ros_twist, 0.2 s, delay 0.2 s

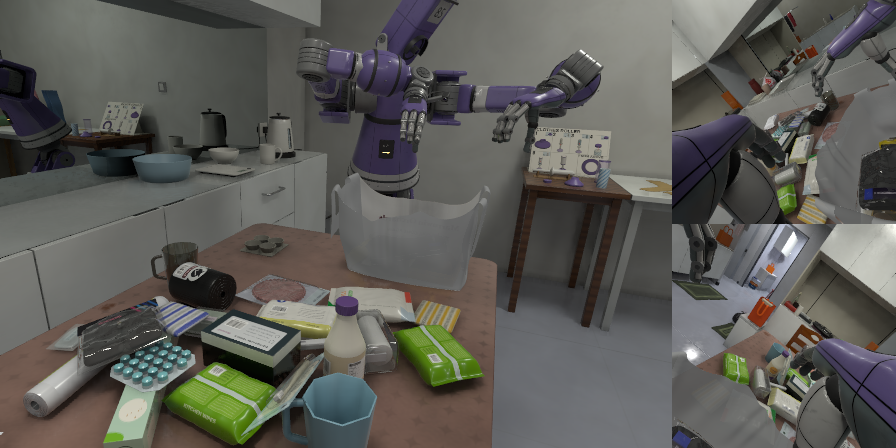R 462 57 333, 27 -5 -96, 95 -13 27, 96, tips 15 -25 116, 21 119 116, 4 119 117, -12 120 114. L 542 272 365, 12 -23 -97, -46 85 -26, 83, tips 15 2 125, 21 -96 125, 3 -96 125, -13 -96 122. Base. Camera 1536 -50 465, -95 -8 -31, -9 100 4

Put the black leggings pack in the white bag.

finished: true
